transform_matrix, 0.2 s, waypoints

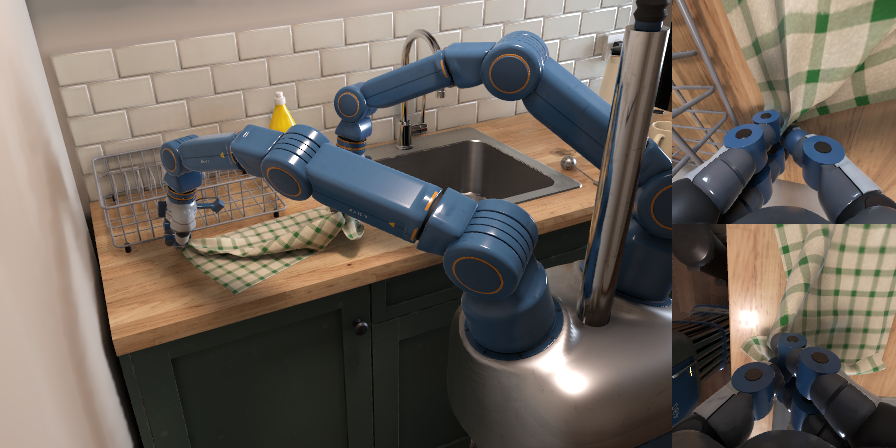R 460 229 1025, 4 17 -99, 100 4 5, 0, tips 0 2 112, 20 -2 114, -19 -2 114. L 604 560 953, 25 17 -95, -97 5 -24, 0, tips 0 7 117, 17 -9 120, -18 -5 118. Camera -603 672 1604, 81 -33 -48, -39 -92 -5
right matrix: -0.045 0.998 0.039 0.460 0.985 0.038 0.167 0.229 0.165 0.046 -0.985 1.025; gripper: 0.000; thumb: 0.000 0.002 0.112; index: 0.020 -0.002 0.114; middle: -0.019 -0.002 0.114
left matrix: -0.012 -0.968 0.250 0.604 -0.984 0.055 0.167 0.560 -0.175 -0.244 -0.954 0.953; gripper: 0.000; thumb: 0.000 0.007 0.117; index: 0.017 -0.009 0.120; middle: -0.018 -0.005 0.118

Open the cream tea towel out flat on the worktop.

right matrix: -0.059 0.998 0.023 0.448 0.979 0.054 0.195 0.230 0.193 0.034 -0.981 1.007; thumb: 0.000 0.011 0.105; index: 0.015 -0.008 0.110; middle: -0.015 -0.008 0.110
left thumb: 0.000 -0.010 0.104; index: 0.015 0.007 0.111; middle: -0.016 0.006 0.111
